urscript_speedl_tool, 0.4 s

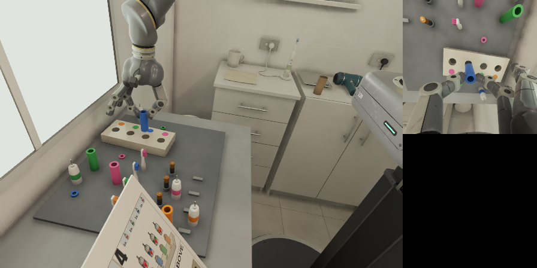R -146 379 629, -5 100 1, -99 -5 13, 18, tips 0 -20 176, 30 96 176, 0 21 177, -30 95 176. Base. Camera 523, 6 58 81, 100 -10 0

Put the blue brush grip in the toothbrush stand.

speedl(in_tool([-0.005, -0.001, 0.017, 0.01, 0.00, 0.01]), a=5)
rq_move(249)
set_thumb([0.000, 0.000, 0.000])
set_index([0.000, 0.000, 0.000])
set_middle([0.000, 0.000, 0.000])
set_ring([0.000, 0.000, 0.000])
set_base([0.000, 0.000, 0.000])
